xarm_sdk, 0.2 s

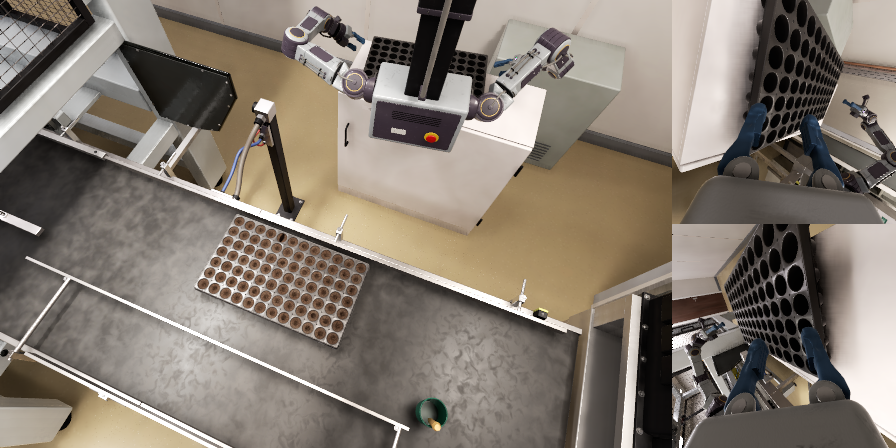R 419 -306 138, 27 73 -63, 0 -65 -76, 38. L 427 292 138, 26 -73 -63, -1 -66 75, 38. Base. Camera -954 51 1266, 42 10 -90, 23 -97 0
right.set_servo_cartesian([418.7, -306.2, 137.5, -129.7, -10.4, -12.0])
right.set_gripper_position(451)
left.set_servo_cartesian([426.7, 292.0, 138.0, 129.9, -10.4, 11.1])
left.set_gripper_position(453)
base.move(0.0, 0.0, 0.0)

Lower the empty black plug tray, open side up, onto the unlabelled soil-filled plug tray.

right.set_servo_cartesian([426.8, -314.9, 109.7, -118.9, -7.3, -13.1])
left.set_servo_cartesian([437.9, 295.0, 110.1, 118.6, -7.3, 11.8])
base.move(-0.1, 0.1, 0.0)
